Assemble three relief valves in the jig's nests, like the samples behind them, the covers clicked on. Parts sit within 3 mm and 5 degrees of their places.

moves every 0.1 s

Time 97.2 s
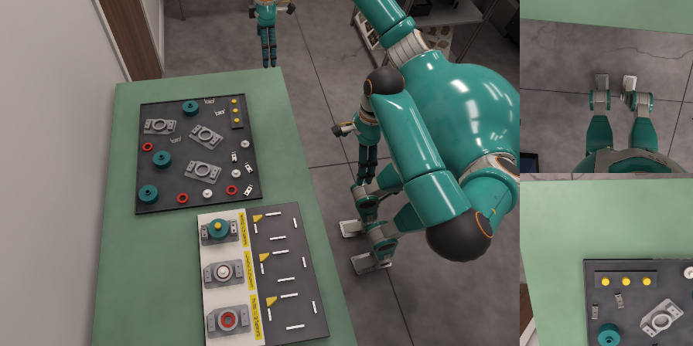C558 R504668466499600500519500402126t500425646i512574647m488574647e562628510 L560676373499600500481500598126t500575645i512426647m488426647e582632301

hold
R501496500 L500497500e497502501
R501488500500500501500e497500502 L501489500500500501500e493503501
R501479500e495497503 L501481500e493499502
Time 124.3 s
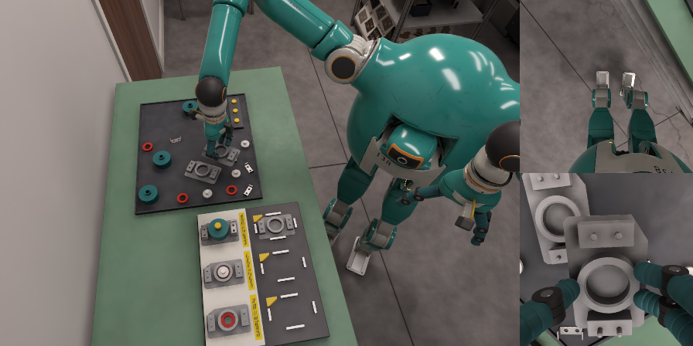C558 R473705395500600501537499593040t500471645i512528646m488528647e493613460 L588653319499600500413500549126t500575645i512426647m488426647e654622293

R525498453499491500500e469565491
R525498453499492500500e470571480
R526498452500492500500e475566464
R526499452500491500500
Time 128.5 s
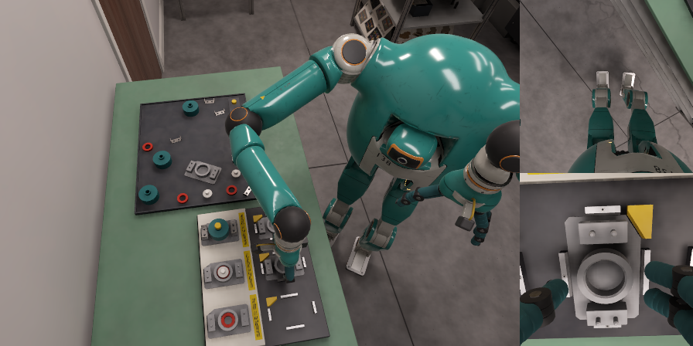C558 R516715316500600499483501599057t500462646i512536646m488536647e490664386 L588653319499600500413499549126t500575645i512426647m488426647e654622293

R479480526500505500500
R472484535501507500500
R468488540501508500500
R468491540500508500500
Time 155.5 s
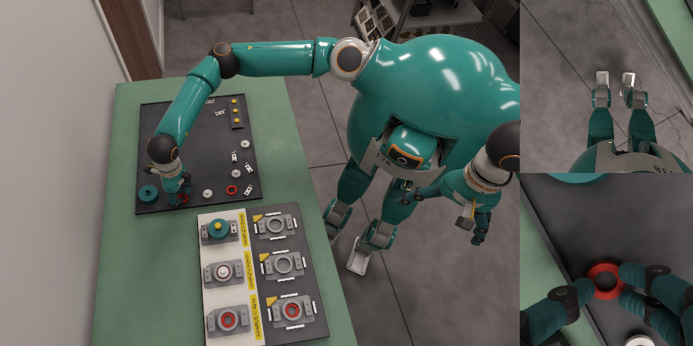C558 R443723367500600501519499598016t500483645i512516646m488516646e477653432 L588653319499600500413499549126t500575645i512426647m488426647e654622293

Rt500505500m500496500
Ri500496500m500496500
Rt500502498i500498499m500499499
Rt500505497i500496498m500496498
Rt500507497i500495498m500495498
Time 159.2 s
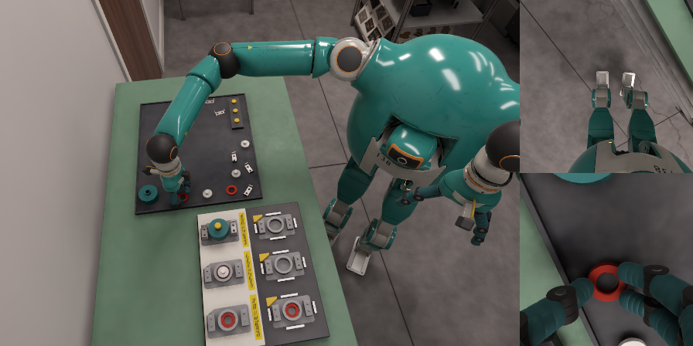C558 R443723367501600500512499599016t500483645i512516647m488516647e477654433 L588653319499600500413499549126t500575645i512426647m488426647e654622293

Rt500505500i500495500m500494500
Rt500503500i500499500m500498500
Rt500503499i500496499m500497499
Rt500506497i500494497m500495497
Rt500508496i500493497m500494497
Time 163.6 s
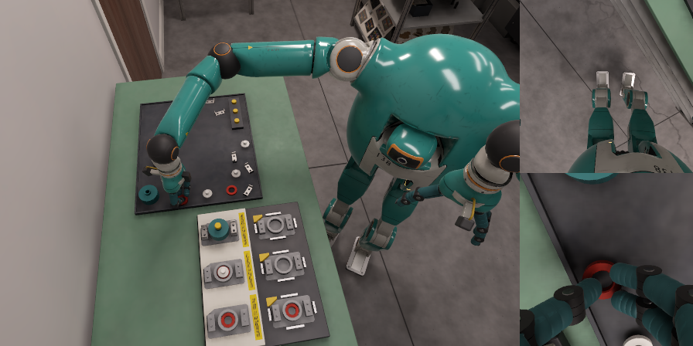C558 R443723366500600500513500599004t500489644i512510646m488510646e477654433 L588653319499600500413499549126t500575645i512426647m488426647e654622293

Ri500499500m500499500
R500499500t500497501i500502501m500502501
R500496500t500499501i500501501m500501501
R500493500
R500488500
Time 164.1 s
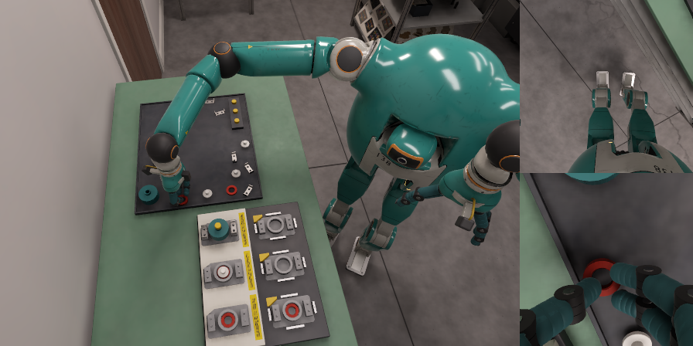C558 R443721366500600500513500599007t500488645i512511647m488511647e477653433 L588653319499600500413499549126t500575645i512426647m488426647e654622293

R500485500
R500484500
R501486500
R500491500
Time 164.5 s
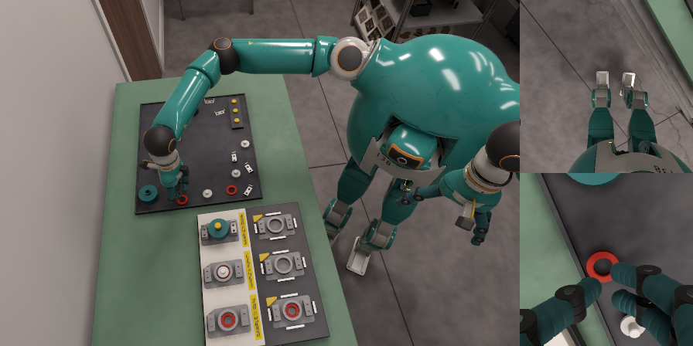C558 R443714366500600499513501599006t500488646i512511647m488511647e477650433 L588653319499600500413499549126t500575645i512426647m488426647e654622293

hold
R500500500
hold
R500500500500501500500t500496500i500504500m500504500
R500501499500509500500t500491500i500509500m500509500
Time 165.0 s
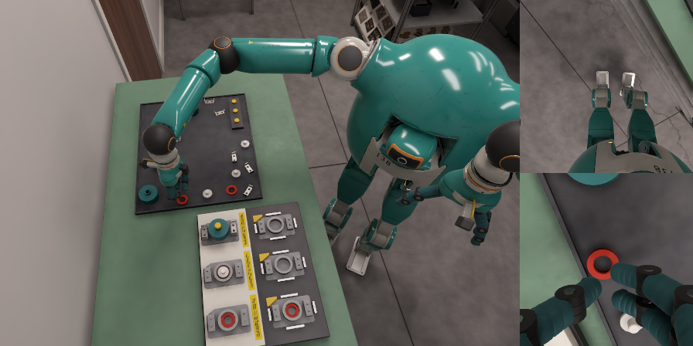C558 R443714366500600500514500599007t500487646i512512647m488512647e477650433 L588653319499600500413499549126t500575645i512426647m488426647e654622293

R500502499500518500500
R499502499500522500500
R499501499501524500500
R500501499501523500500
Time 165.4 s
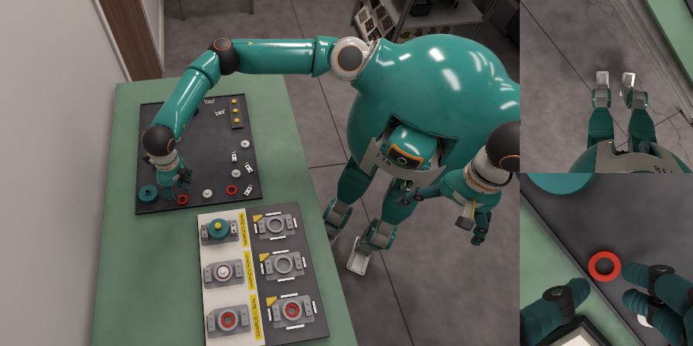C558 R443714366500600500544500590024t500479646i512520647m488520647e477650432 L588653319499600500413499549126t500575645i512426647m488426647e654622293

R500502499500521500500
R500502500500512500500
R500501500500504500500
R500500500
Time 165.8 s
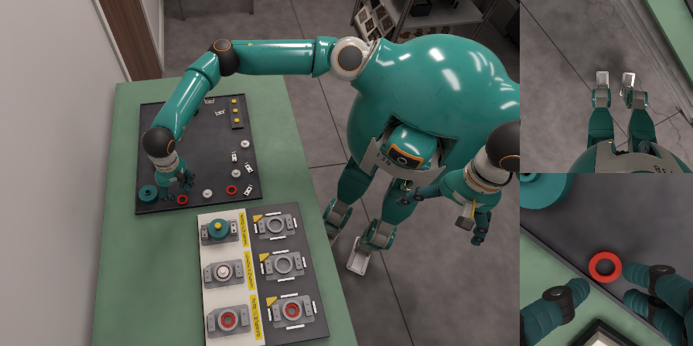C558 R443715365500600500561500579024t500479646i512520647m488520647e477651432 L588653319499600500413499549126t500575645i512426647m488426647e654622293

hold
R500501500
R500507500
R501514500
R501517500
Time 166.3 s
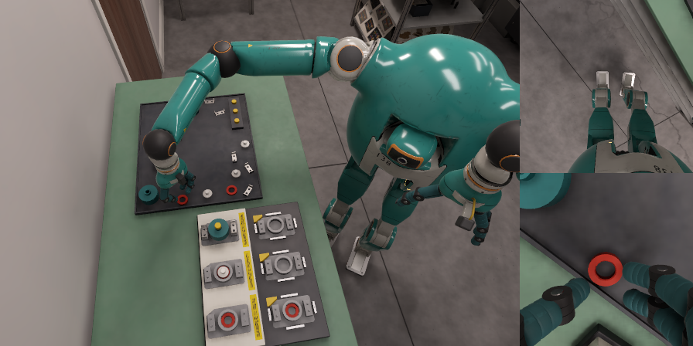C558 R443718365500600500561500579024t500479646i512520647m488520647e477652432 L588653319499600500413499549126t500575645i512426647m488426647e654622293

R500516500
R500511500
R500506500
hold
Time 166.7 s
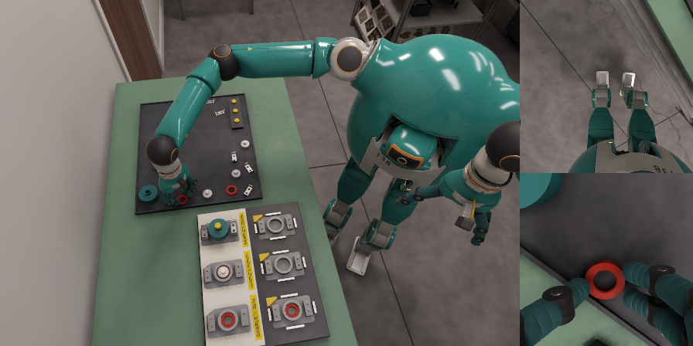C558 R443723365500600500561500579024t500479646i512520647m488520647e477654431 L588653319499600500413499549126t500575645i512426647m488426647e654622293

hold
hold
R500500501t500505500i500494500m500494500
hold
Rt500505500i500494500m500494500
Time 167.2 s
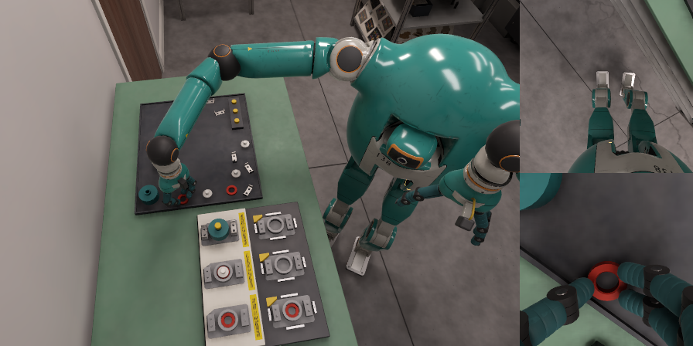C558 R443723366500600500561500579016t500483646i512516647m488516647e477654432 L588653319499600500413499549126t500575645i512426647m488426647e654622293

R499500500t500505500i500494500m500494500
Rt500502499i500498499m500497499
R500501500t500504498i500496498m500496498
Rt500507497i500495497m500494497
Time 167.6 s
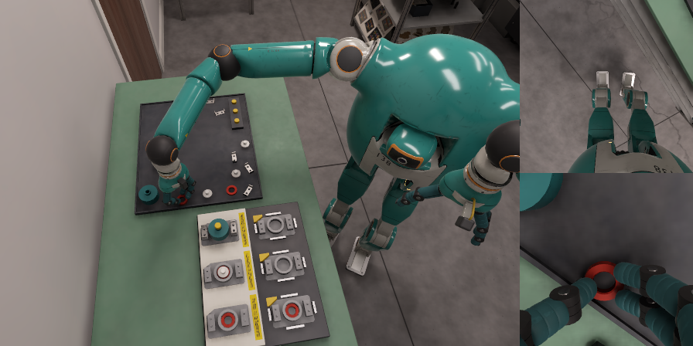C558 R443723366500600500561500579013t500484645i512514647m488514647e477654432 L588653319499600500413499549126t500575645i512426647m488426647e654622293

hold
R500499500
R500495500
R500490500
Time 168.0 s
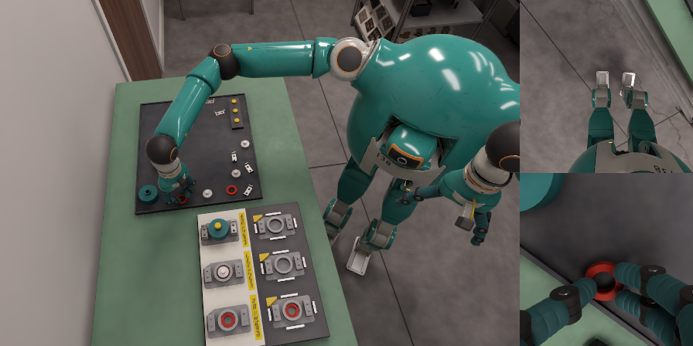C558 R443722366500600500561500579013t500484645i512514646m488514647e477654432 L588653319499600500413499549126t500575645i512426647m488426647e654622293

R500486500
R500484500
R500484500
R500488500
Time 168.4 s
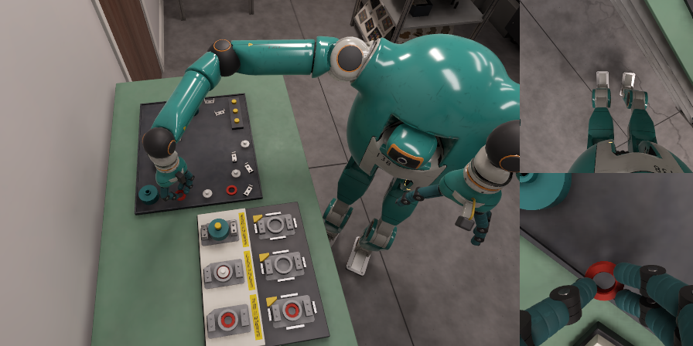C558 R443715366500600500561500579012t500484645i512514646m488514647e477651432 L588653319499600500413499549126t500575645i512426647m488426647e654622293

R500494500
hold
hold
R505491497500498500500
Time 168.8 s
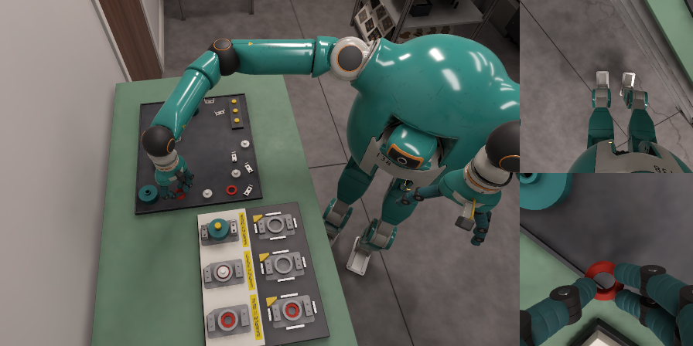C558 R443714366500600500560500580012t500484645i512514646m488514647e477650432 L588653319499600500413499549126t500575645i512426647m488426647e654622293

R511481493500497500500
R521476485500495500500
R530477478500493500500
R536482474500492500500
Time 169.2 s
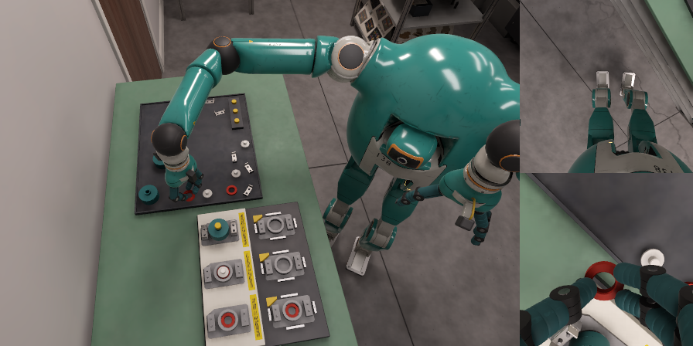C558 R454704358500600500553500585012t500484645i512514646m488514647e477648430 L588653319499600500413499549126t500575645i512426647m488426647e654622293

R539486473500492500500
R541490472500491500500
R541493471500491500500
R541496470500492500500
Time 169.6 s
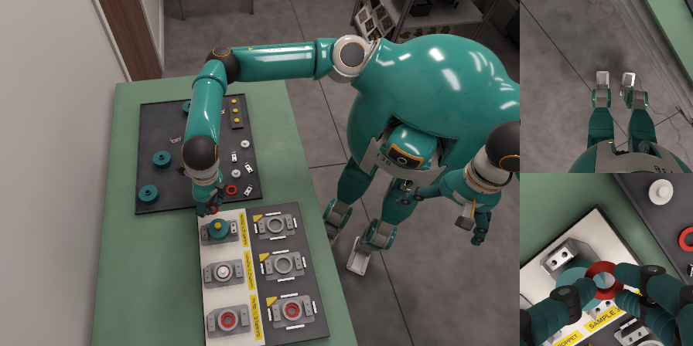C558 R472700346499600500541500591009t500486645i512512646m488512646e477649422 L588653319499600500413500549126t500575645i512426647m488426647e654622293

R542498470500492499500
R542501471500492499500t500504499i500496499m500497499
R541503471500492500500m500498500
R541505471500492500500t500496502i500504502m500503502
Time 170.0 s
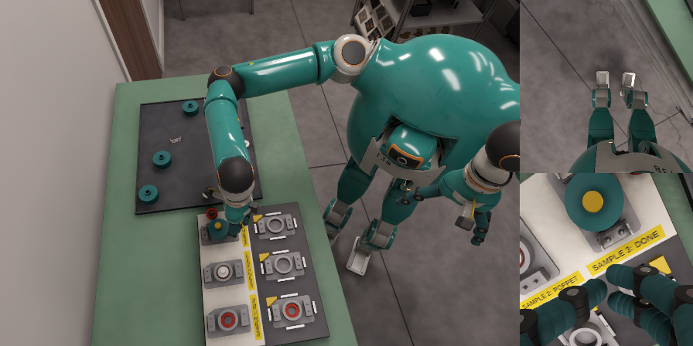C558 R491700333500600500530500595000t500492643i512508644m488508645e479652408 L588653319499600500413500549126t500575645i512426647m488426647e654622293

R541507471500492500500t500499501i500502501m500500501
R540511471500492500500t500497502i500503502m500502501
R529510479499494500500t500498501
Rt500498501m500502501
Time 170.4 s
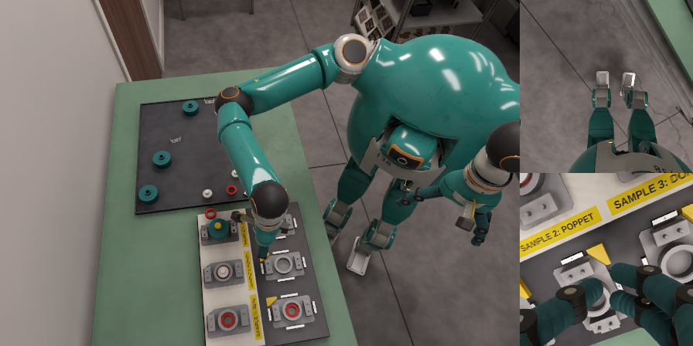C558 R506704323499600500520500598005t500489645i512511647m488510646e484656394 L588653319499600500413499549126t500575645i512426647m488426647e654622293

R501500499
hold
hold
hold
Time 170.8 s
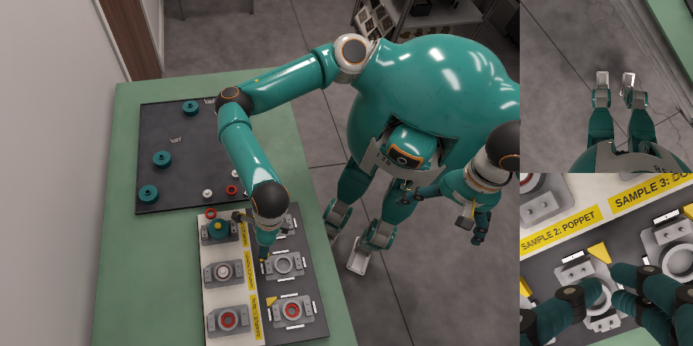C558 R506704323500600499520501598006t500488645i512511647m488511647e485656394 L588653319499600500413499549126t500575645i512426647m488426647e654622293

R496493503500494500500t500492500i500507500m500508500
R492487507500488500500t500485500i500515500m500515500
R486485511500481500500
R481488515501475500500
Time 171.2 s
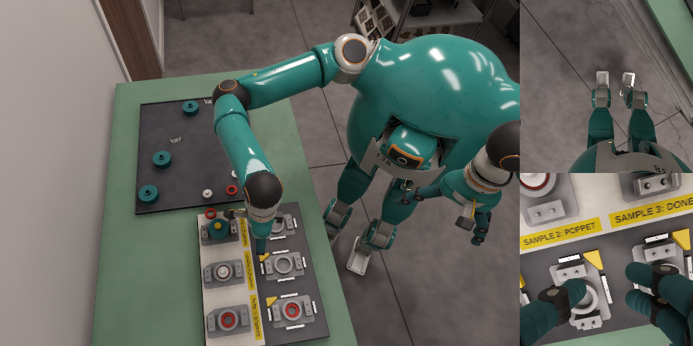C558 R501699326499600499498501600032t500475645i512524647m488523647e483653397 L588653319499600500413499549126t500575645i512426647m488426647e654622293

R476490518501472499500
R474492520500471499500
R473494521500470500500
R473496521501470500500
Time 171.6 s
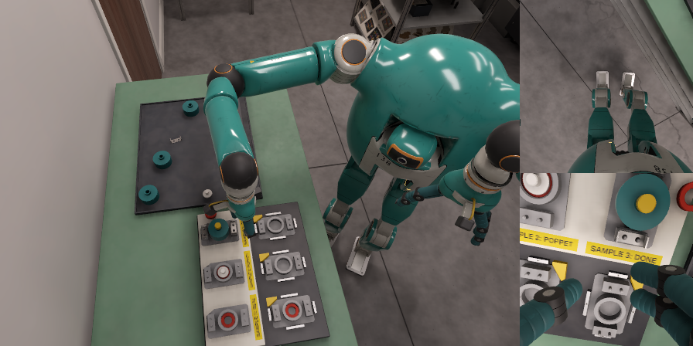C558 R489696335500600499454501589036t500473645i512526647m488526647e479650407 L588653319499600500413499549126t500575645i512426647m488426647e654622293

R473498521501471500500
R473500521500471500500
R473502521500470500500
R473502520501470500500
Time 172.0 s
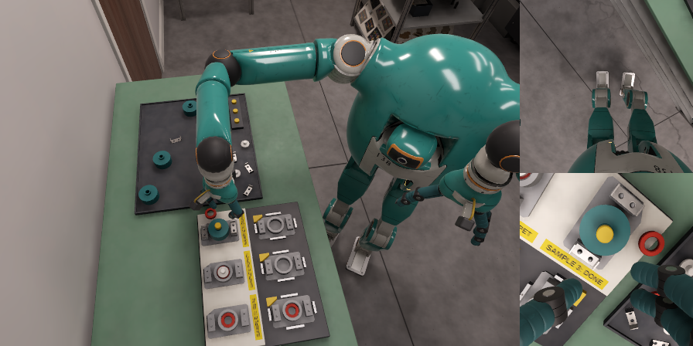C558 R477696344500600500420500560036t500473645i512526647m488526647e477648417 L588653319499600500413499549126t500575645i512426647m488426647e654622293

R474504520501471500500
R474506520500471499500
R477508517500471499500
R482510514500472500500
